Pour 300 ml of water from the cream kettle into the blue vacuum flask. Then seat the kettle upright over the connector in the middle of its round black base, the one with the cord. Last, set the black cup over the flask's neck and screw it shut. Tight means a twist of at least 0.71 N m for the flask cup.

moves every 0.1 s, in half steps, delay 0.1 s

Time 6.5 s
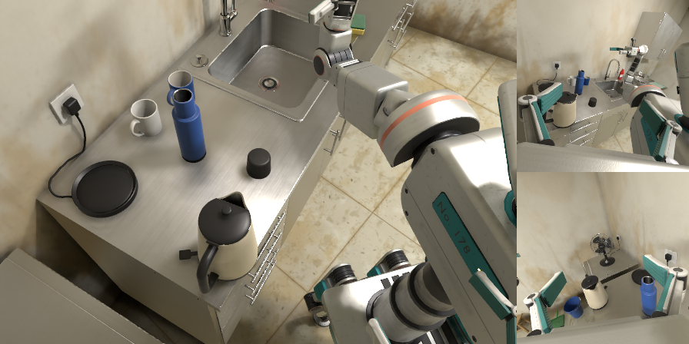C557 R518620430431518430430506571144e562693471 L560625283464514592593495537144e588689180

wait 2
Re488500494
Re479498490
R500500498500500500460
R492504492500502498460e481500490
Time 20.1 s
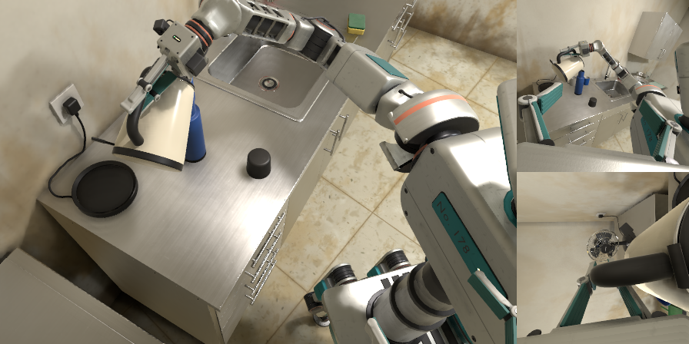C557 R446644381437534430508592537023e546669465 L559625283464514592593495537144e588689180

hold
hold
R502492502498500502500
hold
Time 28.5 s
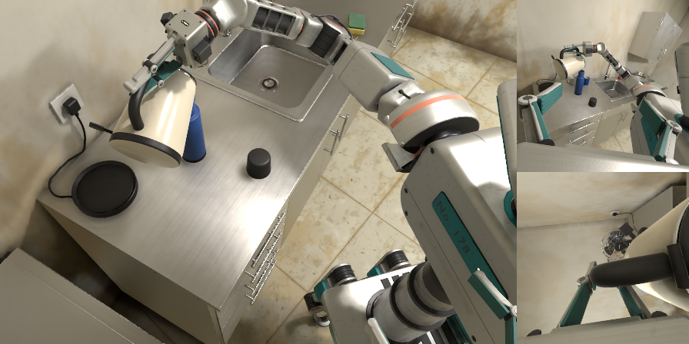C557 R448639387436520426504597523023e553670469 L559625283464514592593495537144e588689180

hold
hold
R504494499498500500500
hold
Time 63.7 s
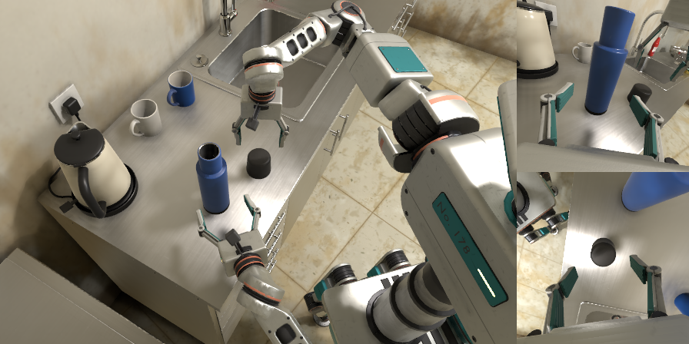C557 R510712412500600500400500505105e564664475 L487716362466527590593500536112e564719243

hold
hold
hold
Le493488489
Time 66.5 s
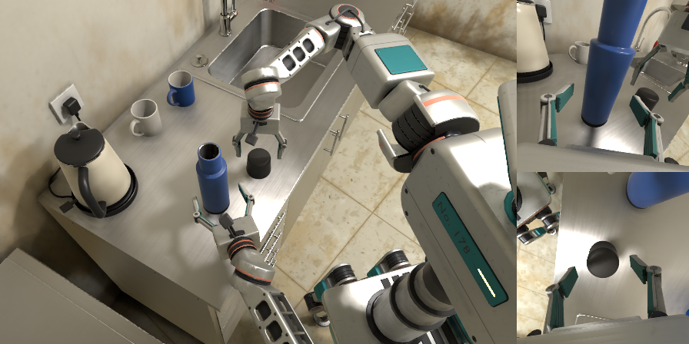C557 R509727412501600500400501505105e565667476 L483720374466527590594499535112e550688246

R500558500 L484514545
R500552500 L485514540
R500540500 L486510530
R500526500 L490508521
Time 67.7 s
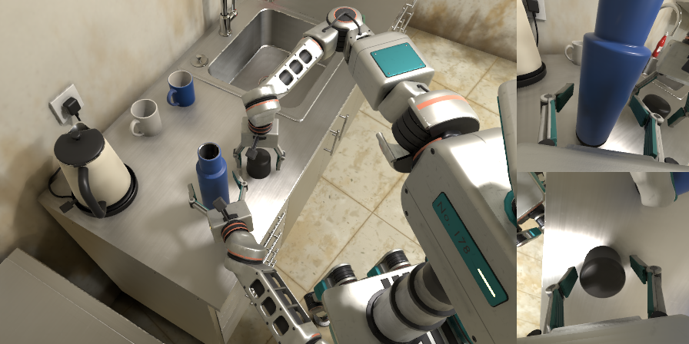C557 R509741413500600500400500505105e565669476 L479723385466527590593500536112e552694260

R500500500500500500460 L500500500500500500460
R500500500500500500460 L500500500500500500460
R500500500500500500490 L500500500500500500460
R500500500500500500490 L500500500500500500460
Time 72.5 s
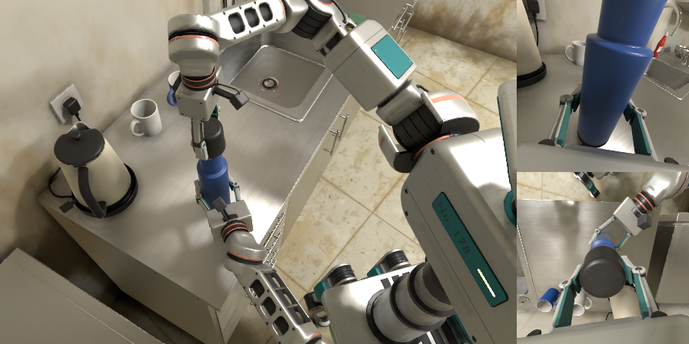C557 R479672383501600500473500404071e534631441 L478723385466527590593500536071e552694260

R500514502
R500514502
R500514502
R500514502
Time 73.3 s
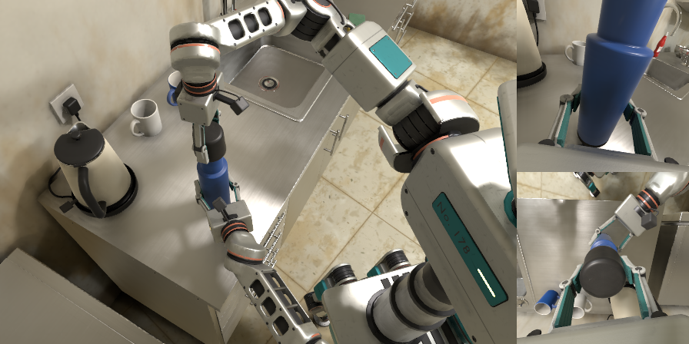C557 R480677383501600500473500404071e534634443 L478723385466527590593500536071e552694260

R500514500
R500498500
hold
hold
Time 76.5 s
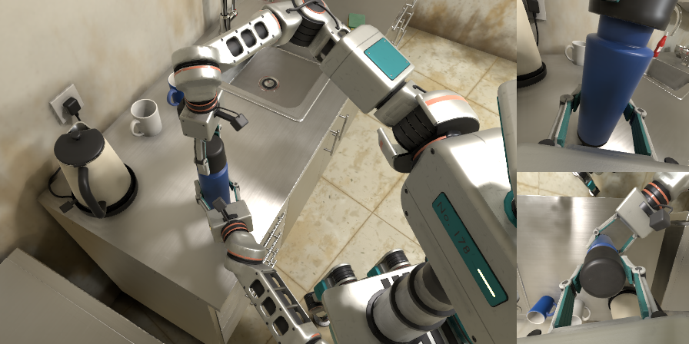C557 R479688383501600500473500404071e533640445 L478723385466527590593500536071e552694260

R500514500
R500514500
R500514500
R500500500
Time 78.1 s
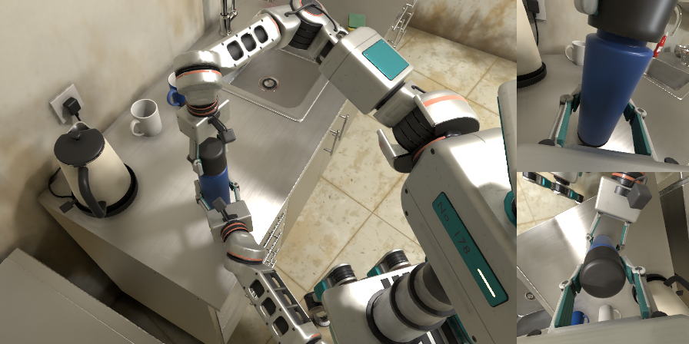C557 R479690382500600500429500429071e532642446 L478723385466527590593500536071e552694260

R498504500500604500500
R498504500500604500500
R498504500500604500500
R498504500500604500500
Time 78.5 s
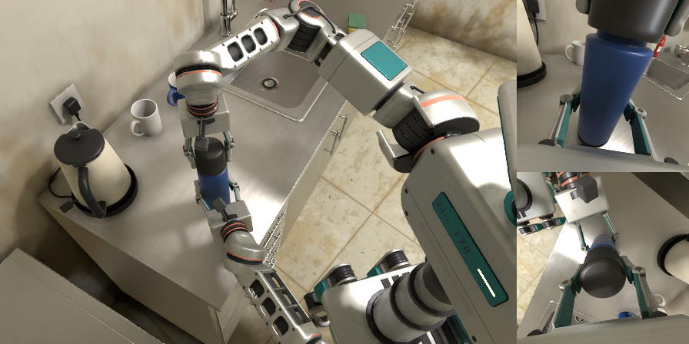C557 R479690383500600500401500483071e532645446 L478723385466527590593499536071e552694260

R498504500500604500500
R498506500500604500500
R498506498500604500500
R498506498500604500500
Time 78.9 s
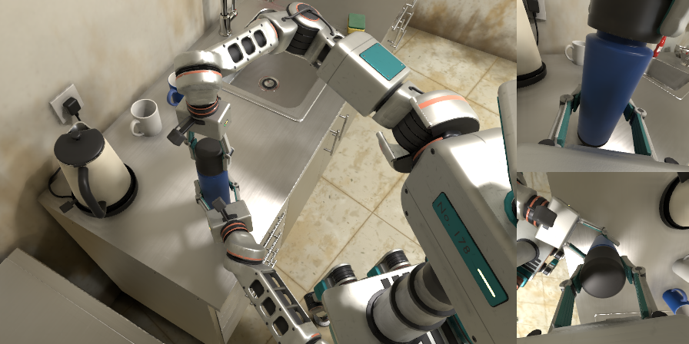C557 R479690383500600500410501544071e531647446 L478723385466528590593499536071e552694260

R498506498500604500500
R498508500500604500500
R498508500500604500500
R498508500500604500500
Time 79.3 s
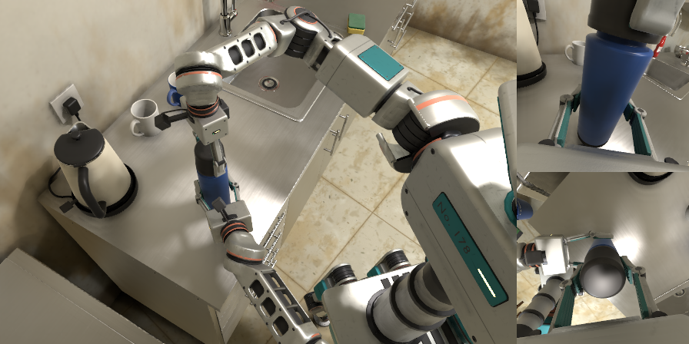C557 R480690382500600500452500588071e530649445 L478723385466527590593499536071e552694260

R498510500500604500500
R496510501500604500500
R496510501500604500500
R496510501500606500500
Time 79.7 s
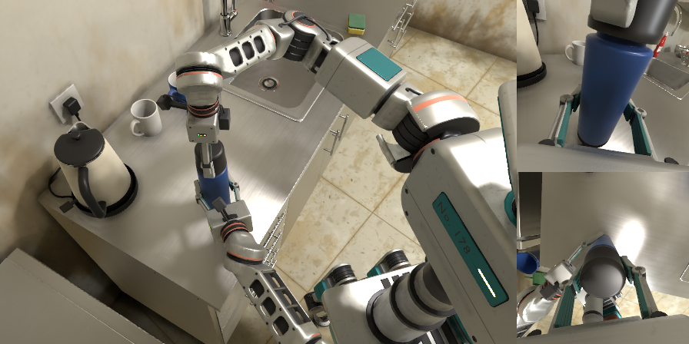C557 R480691382500600500512500599071e529652445 L478723385466527590593500536071e552694260

R496510501500606500500
R496512501500604500500
R496514501500604500500
R496514501500604500500
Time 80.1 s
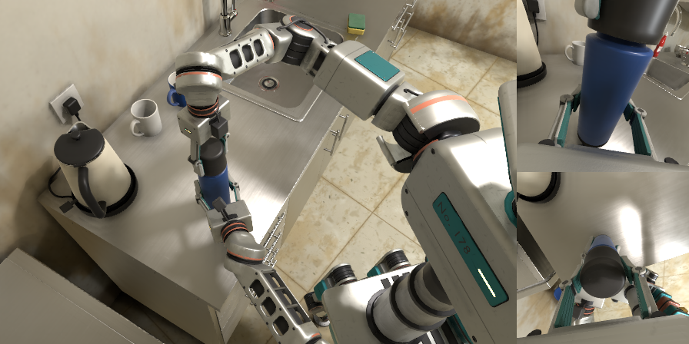C557 R480691382500600500568500573071e528655445 L478723385466527590593500536071e552694260

R496516501500604500500
R497514503500604500500
R497514503500604500500
R497514503500604500500
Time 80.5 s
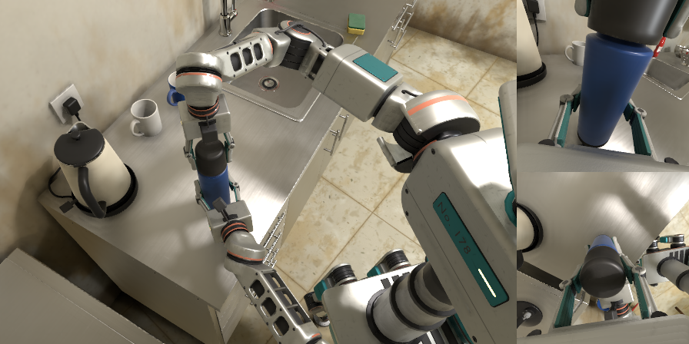C557 R480691382500600500598500520071e527658444 L478723385466527590593500536071e552694260

R497516503500604500500
R497516503500604500500
R497516503500604500500
R497516503500604500500
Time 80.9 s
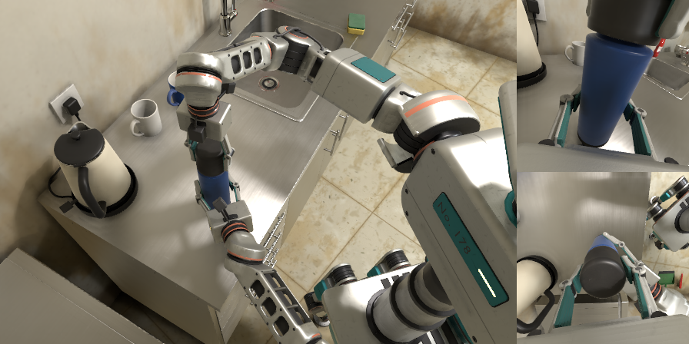C557 R480691382500600500591500459071e526661443 L479723385466527590593500536071e552695260

R497516503500604500500
R498516502500584500500
R498516500500550498500
hold
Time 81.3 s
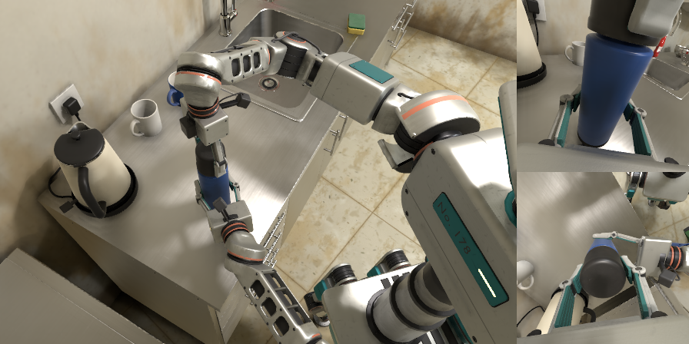C557 R480691382500600500553500415071e525664442 L479723385466527590593500536071e552694260

hold
hold
R498500500500500500500
hold
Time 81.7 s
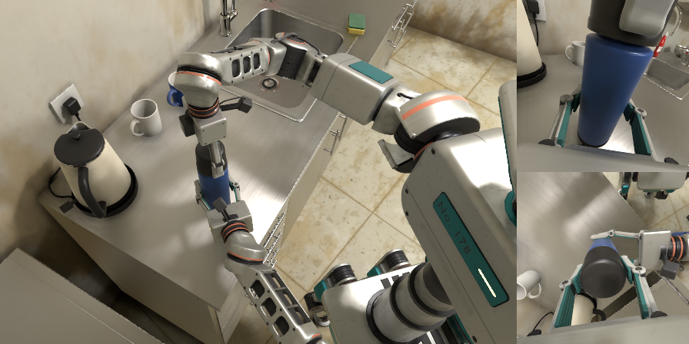C557 R480691382500600500545500411071e525664442 L479723385466527590593500536071e552694260

hold
hold
hold
R500502500500500500519
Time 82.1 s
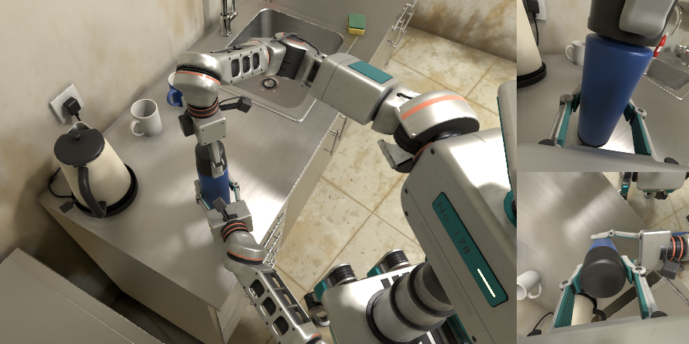C557 R479691382500600500545500411071e525664442 L478723385466527590593500536071e552694260

hold
hold
hold
hold
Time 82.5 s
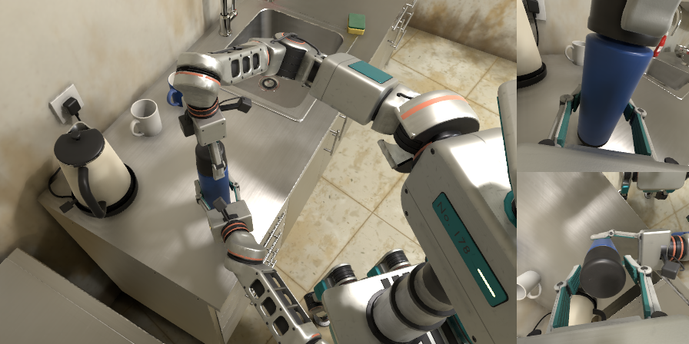C557 R479691382500600500545500411090e525664442 L479723385466527590593500536071e552694260

hold
R500502500500486500500
R498510500500454500500e508482508 Le500498500
R498514502500422500500e516466517
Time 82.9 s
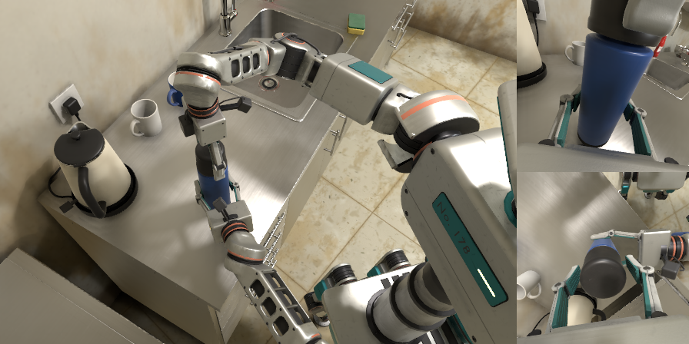C557 R479691382500600500546500411090e525664442 L479723385466527590593500536071e552694260

R500510500500404500500e518450516
R500504500498398500500e515458513
R500500500498396500500
R500500500498396500500
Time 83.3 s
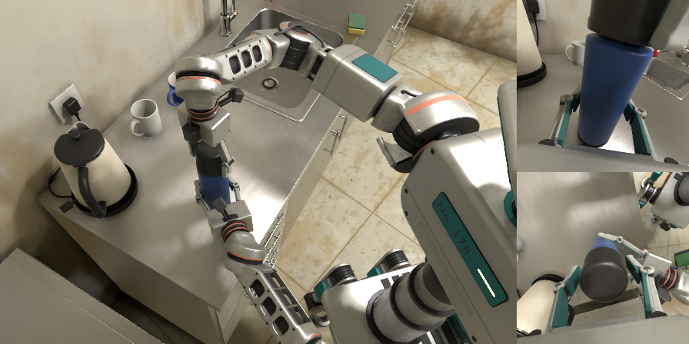C557 R479693382501600500584500445090e527657445 L479723385466527590593500536071e552694260

R500500500498396500500
R500500500500410500500
R500500500500442500500
hold
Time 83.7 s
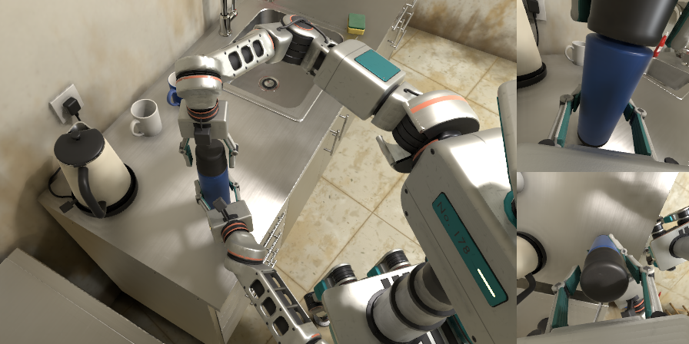C557 R479693382501600500600499504090e529654445 L479723385466527590593500536071e552694260

hold
hold
R500500500500500500460
R500502500500500500460
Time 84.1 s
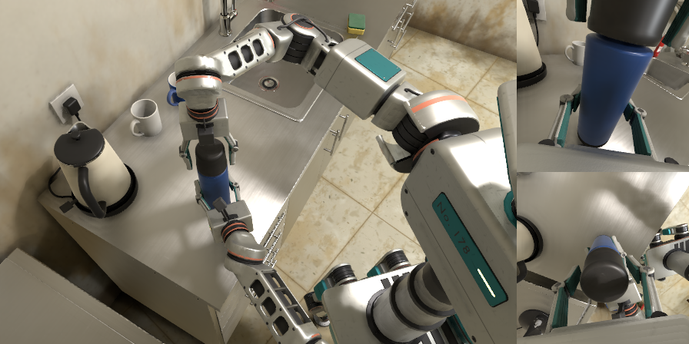C557 R479693382500600500599500515090e529653445 L479723385466527590593500536071e552694260

R500502500500500500460
hold
R500500500500500500460
R498500500500500500490
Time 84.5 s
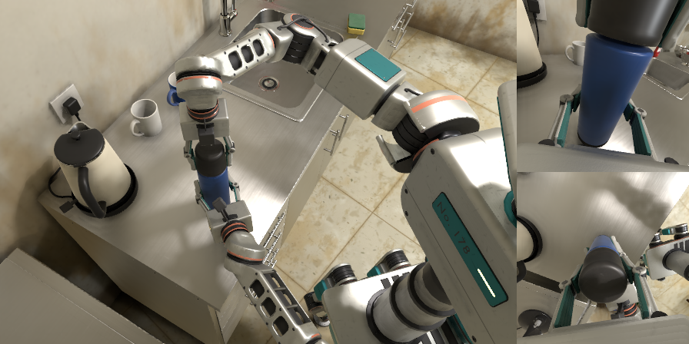C557 R480693382501600500599499515072e529653446 L478723385466527590593500536071e552694260

R498500500500500500490
R498500502500500500490
hold
hold
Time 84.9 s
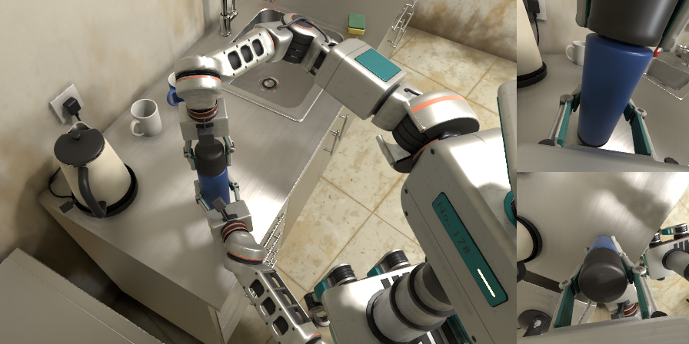C557 R479693382501600500599499515072e529653445 L478723385466528590593500536071e552694260

hold
R500500500
hold
hold
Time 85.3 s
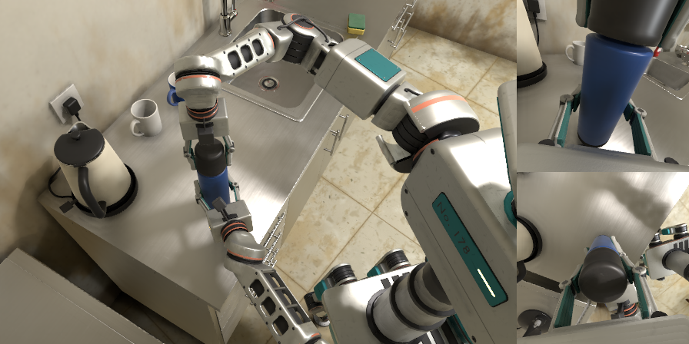C557 R479693382501600499599499515072e529653446 L478723385466528590593500536071e552694260

R500500500500516502500
R498500500500532502500
R498500500500546500500
R498500500500548500500
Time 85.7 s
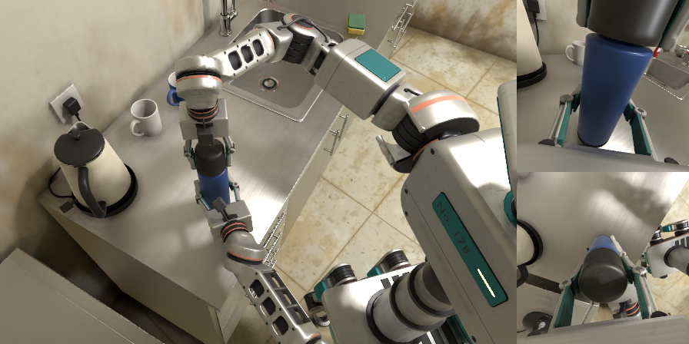C557 R479693382501600500600499508072e529654446 L478723385466527590593500536071e552694260

R498500500500550500500
R500500500502548500500
R500500500502550502500
R498500500502550502500
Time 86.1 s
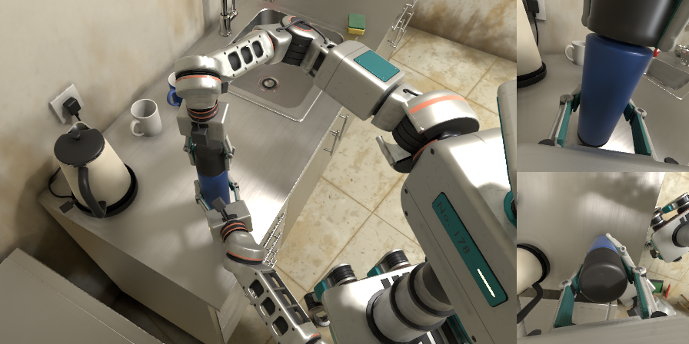C557 R479693382501600499598499480072e528655445 L478723385466528590594500535071e552694260

R498500500500552502500
R497500503500554502500
R497500503500556502500e500498500
R497500503502554502500
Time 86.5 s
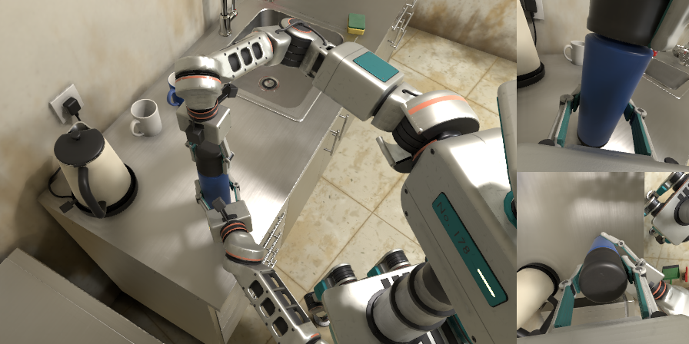C557 R480693382501600499589498455072e528656445 L479723385468527591594500534072e552695260

R497500503502540502500
R495500503503526503500
hold
hold
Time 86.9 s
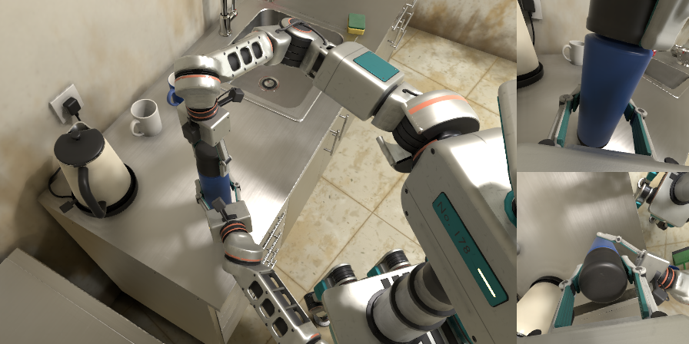C557 R480693382502600499578498437072e528656445 L479723385468527591594499533073e552695260

hold
R497500503503518503500
R497500503503528503500
R497500503503526503500
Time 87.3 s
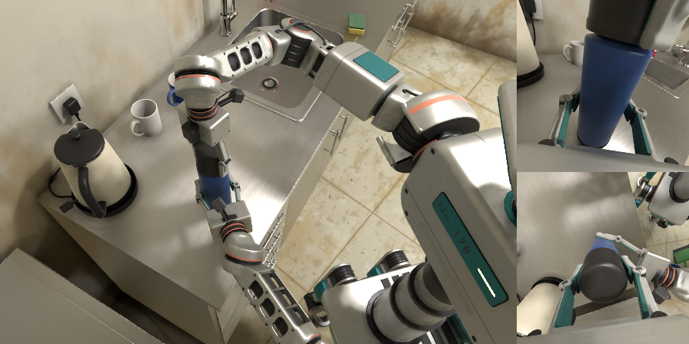C557 R480693382502600499576498435072e528656445 L479723385468527591594499534073e552695260

hold
hold
hold
R497502503502518502500
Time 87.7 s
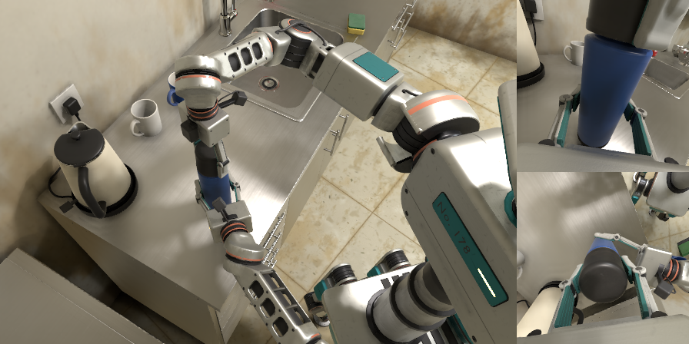C557 R480693382502600499570498428072e528657445 L479723385467527590594500534073e552695260

R497502503502532502500
R497504503502542502500
R497506503502544502500
R498506500502544502500
